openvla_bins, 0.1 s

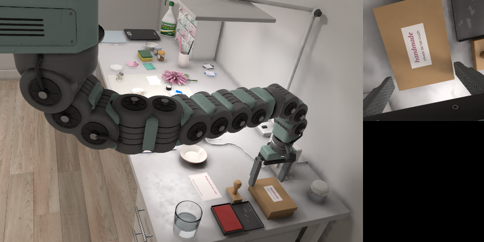R 299 206 1197, -15 82 56, -93 7 -35, 110. Base. Camera 851, 14 -82 -56

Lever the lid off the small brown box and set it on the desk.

127 131 130 128 128 128 255 128 128 128
